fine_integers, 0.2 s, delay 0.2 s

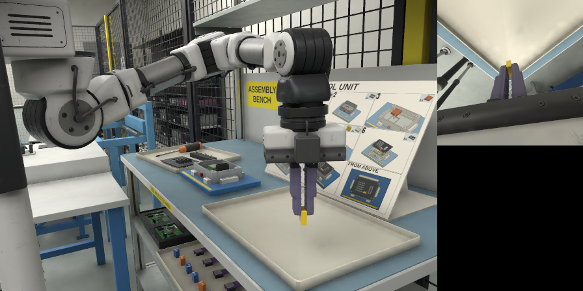R 460 -344 947, 0 -1 -100, 70 -72 1, 7. Base. Camera 48 -628 1145, 65 74 -20, 75 -66 -5
45991,-34380,94744,29032,11807,-12,671,0,0,0

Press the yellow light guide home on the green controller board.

50204,-24174,95992,28185,13828,11,4,-2,2,-1
